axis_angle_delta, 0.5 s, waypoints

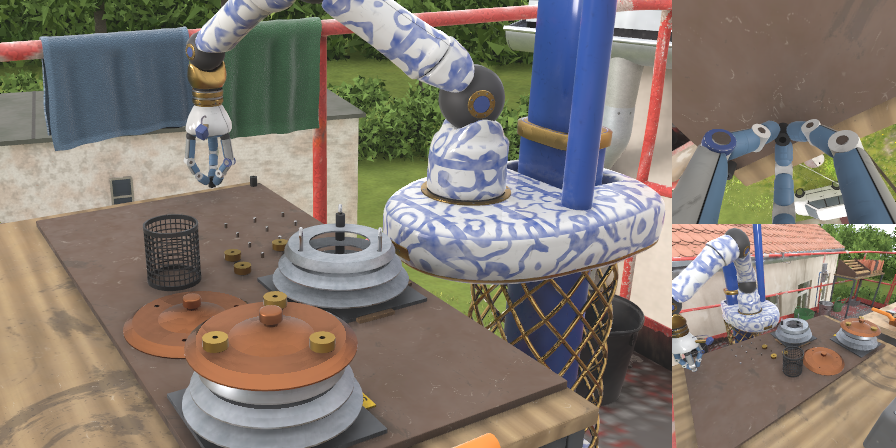R 393 -387 855, 1 0 -100, 50 -86 0, 9, tips 0 -13 146, 10 6 146, -11 6 146. Base. Camera 955 1092 1361, -46 -81 -36, -87 50 0

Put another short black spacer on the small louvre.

position: -1.3 17.5 4.2; rotation: 0.12 0.94 0.31 0.1; gripper: 0.0; thumb: 0.0 1.2 -0.6; index: -1.4 -0.9 -1.0; middle: 1.4 -0.9 -0.9
base: 0.0 0.0 0.0
